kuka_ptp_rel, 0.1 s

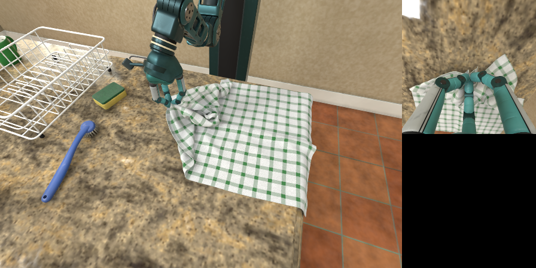R joints -2 39 95 -13 -96 -165, 600 -8 75, 0 0 -100, -95 32 0, 2, tips 0 -6 152, 10 6 151, -8 5 152. Torso joints 675. Camera 988 247 498, -57 -24 -79, -34 94 -4

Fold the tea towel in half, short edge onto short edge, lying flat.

PTP_REL {A1 0.27, A2 0.90, A3 -0.72, A4 0.01, A5 -0.19, A6 -0.05}
GRIP(35.8)
